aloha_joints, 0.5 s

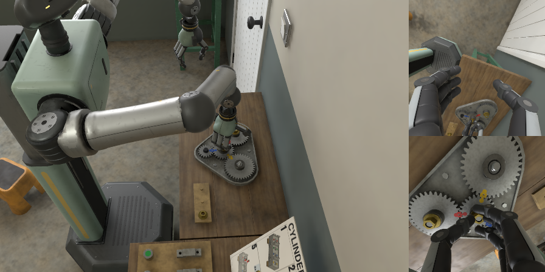R joints 102 1 -117 84 -68 16 -64, 517 6 60, -3 -7 -100, -55 -83 8, 13, tips 0 -12 143, 23 2 142, 0 18 147, -23 1 141. L joints 135 66 -127 129 -83 16 -13, 400 339 192, 0 0 -100, 95 31 0, 60, tips 0 40 145, 23 -38 147, 0 -38 147, -23 -38 147. Torso joints 706. Base. Camera 432 -778 1093, 1 62 -78, 100 -2 -1
[2.361, 1.151, -2.218, 2.258, -1.454, 0.286, -0.230, 0.47, 0.000, 0.040, 0.145, 0.023, -0.038, 0.147, 0.000, -0.038, 0.147, -0.023, -0.038, 0.147, 1.779, 0.024, -2.045, 1.474, -1.194, 0.274, -1.123, 0.10, 0.000, -0.012, 0.143, 0.023, 0.002, 0.142, 0.000, 0.018, 0.147, -0.023, 0.001, 0.141, 0.706, 0.000, 0.000, 0.000]

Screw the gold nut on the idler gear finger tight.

[2.362, 1.154, -2.219, 2.259, -1.455, 0.285, -0.233, 0.47, 0.000, 0.040, 0.145, 0.023, -0.038, 0.146, 0.000, -0.037, 0.147, -0.023, -0.038, 0.147, 1.699, 0.103, -1.932, 1.466, -1.252, 0.229, -0.223, 0.00, 0.000, 0.007, 0.133, 0.023, 0.002, 0.141, 0.000, -0.002, 0.140, -0.023, 0.002, 0.141, 0.706, 0.000, 0.000, 0.000]
